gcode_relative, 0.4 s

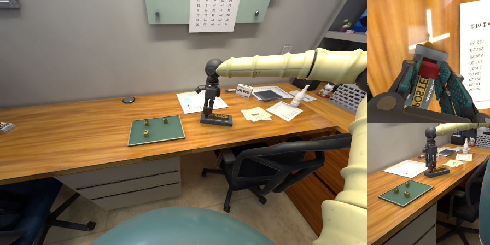R 734 -123 86, 0 0 -100, 99 -16 0, 35. Camera 134 2 511, 74 2 -67, 3 -100 0

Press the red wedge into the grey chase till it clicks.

G91 G1 X0.1 Y-1.4 Z-4.7 A0.0 B0.0 C0.0 S0.0
